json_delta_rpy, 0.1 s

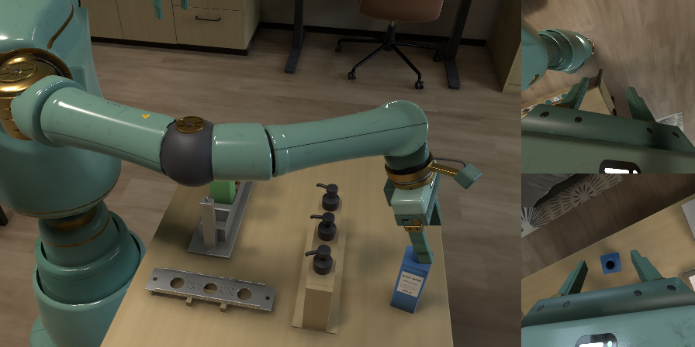R 654 -522 183, 32 -25 -91, -62 -79 0, 78. L 331 237 293, -7 11 -99, 86 51 0, 68. Base. Camera 265 -966 776, 18 73 -66, 97 -24 0

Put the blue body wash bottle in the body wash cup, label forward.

{"right": {"position": {"x": 0.5, "y": 0.0, "z": -8.3}}}
